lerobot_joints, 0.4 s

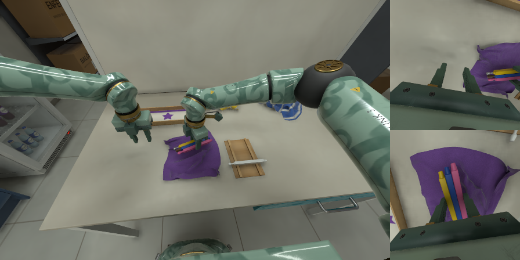R joints 104 14 -112 89 -109 82 -60, 496 -41 854, 0 0 -100, -94 -34 0, 39. L joints 122 30 -127 102 -96 73 -138, 496 163 906, 0 0 -100, 0 -100 0, 40. Torso joints 276. Base. Head -6 49. Camera 170 -7 1308, 66 -6 -75, -10 -100 0
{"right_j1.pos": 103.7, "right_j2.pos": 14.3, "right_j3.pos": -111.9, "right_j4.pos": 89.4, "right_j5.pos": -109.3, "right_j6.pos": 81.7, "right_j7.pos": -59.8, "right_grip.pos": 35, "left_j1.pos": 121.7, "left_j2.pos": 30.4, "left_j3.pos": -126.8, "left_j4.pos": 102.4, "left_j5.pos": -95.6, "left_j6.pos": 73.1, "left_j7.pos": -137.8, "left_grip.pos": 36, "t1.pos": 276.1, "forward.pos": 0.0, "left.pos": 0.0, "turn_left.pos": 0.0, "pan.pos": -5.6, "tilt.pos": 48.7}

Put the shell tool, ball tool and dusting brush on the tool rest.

{"right_j1.pos": 104.4, "right_j2.pos": 17.4, "right_j3.pos": -112.2, "right_j4.pos": 93.0, "right_j5.pos": -110.0, "right_j6.pos": 81.5, "right_j7.pos": -57.2, "right_grip.pos": 30, "left_j1.pos": 121.7, "left_j2.pos": 30.4, "left_j3.pos": -126.8, "left_j4.pos": 102.4, "left_j5.pos": -95.6, "left_j6.pos": 73.1, "left_j7.pos": -137.8, "left_grip.pos": 37, "t1.pos": 276.2, "forward.pos": 0.0, "left.pos": 0.1, "turn_left.pos": 0.0, "pan.pos": -5.5, "tilt.pos": 48.7}
